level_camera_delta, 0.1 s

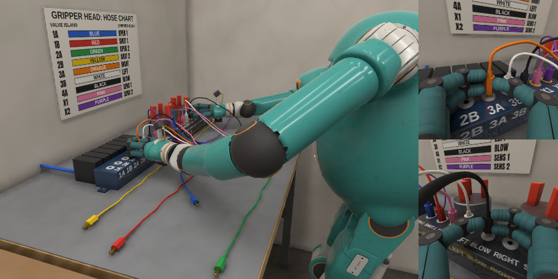R -83 314 1263, -100 4 -8, -8 -6 100, 7, tips 0 -13 129, 12 11 130, -12 11 130. L -217 314 910, -72 2 69, 69 2 72, 7, tips 0 14 130, 12 -10 131, -12 -10 131. Base. Camera 391, 0 32 95, 100 1 0

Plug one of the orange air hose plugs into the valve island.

R500504500500500500493t500515490i500488493m500487492 L500504500500500500493t500484488i500513492m500515491 B500500500
